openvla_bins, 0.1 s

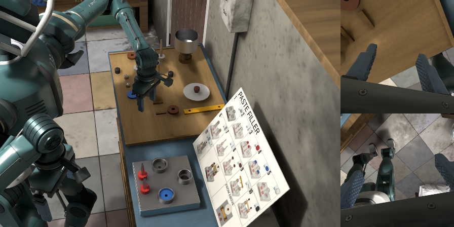R -253 185 988, -3 71 71, -30 67 -68, 110. L -88 -39 1613, -4 70 71, -56 57 -60, 62. Base. Camera 1227, 3 -71 -71

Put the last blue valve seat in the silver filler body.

128 128 128 128 128 128 255 120 116 140 128 122 123 143 128 128 128
